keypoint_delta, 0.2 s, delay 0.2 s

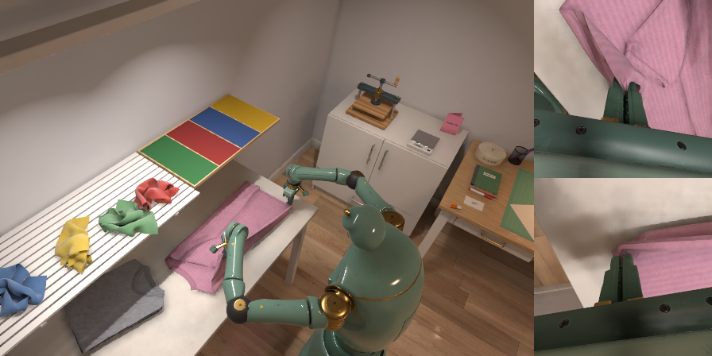R 236 1464 1310, 0 100 0, -55 0 -83, 2. L -70 1375 908, -22 96 16, -30 -22 93, 3. Base. Camera 2302, 5 70 71, 100 -8 0

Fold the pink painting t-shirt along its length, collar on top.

R500500499497500498502500505 L500500499500501497498499505 B533501501
